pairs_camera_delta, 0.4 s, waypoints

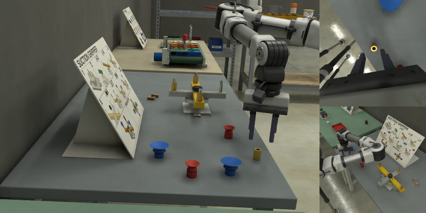R 274 79 1010, -3 95 32, -96 -12 25, 42. Base. Camera 452, 3 -95 -31

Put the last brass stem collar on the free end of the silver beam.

position x=-5 y=+41 z=+12 rotation rx=-0.3 ry=+0.0 rz=+0.0 | base forward=+0 left=+0 turn_left=+0.0
